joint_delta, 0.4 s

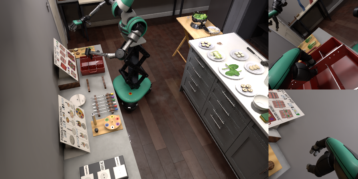R joints 30 91 -51 106 -73 -11 145, 543 -407 232, 67 0 -75, 70 34 63, 30, tips 15 24 125, 24 69 125, 6 70 125, -10 40 66, -22 39 60. L joints 51 21 -55 73 88 -75 -71, 471 -2 87, -2 -10 -99, 25 96 -10, 0, tips 15 -41 124, 22 -53 125, 6 -53 125, -10 -43 56, -22 -42 51. Torso joints 331. Base. Camera 768 1719 1435, -29 -61 -74, -90 43 0

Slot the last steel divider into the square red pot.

R500501500501500499500501t500501500i500499500m500499500r500500500l500500500 L488490496476496510473500t502480491i499510496m500509494r500500500l500500500 B500500500
